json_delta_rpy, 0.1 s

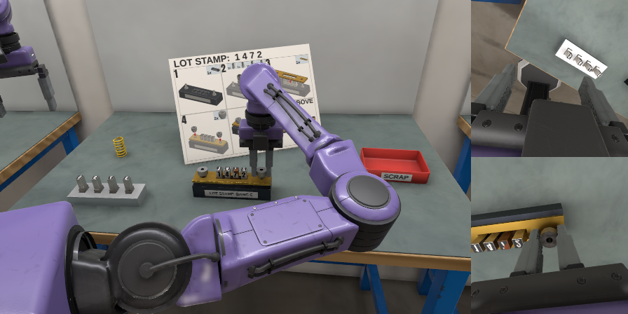R 408 -496 70, 0 1 -100, -34 -94 -1, 24. L 556 -6 249, 0 0 -100, 0 -100 0, 94. Camera -242 -290 519, 84 -19 -52, -25 -97 -5

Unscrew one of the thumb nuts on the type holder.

{"right": {"position": {"x": -0.3, "y": 0.5, "z": 0.3}, "rotation": {"roll": -0.2, "pitch": 0.0, "yaw": 8.5}, "grip": 0.22}}
